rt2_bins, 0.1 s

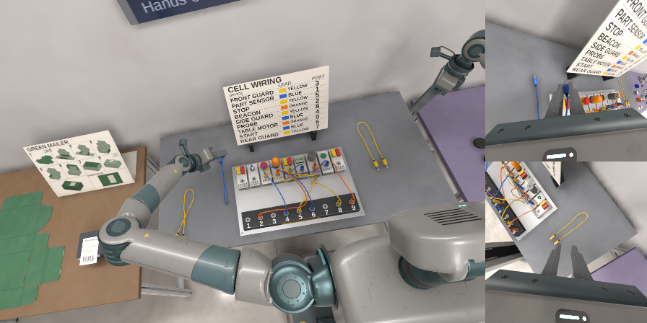R 602 -339 278, 0 30 -96, 71 -68 -21, 26. L 632 416 148, 49 -52 -70, 1 -80 61, 14. Base. Camera 29 250 1163, 47 7 -88, -13 -98 -15

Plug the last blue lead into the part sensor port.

0 128 128 128 128 128 128 202 124 124 133 122 143 138 255 128 128 128
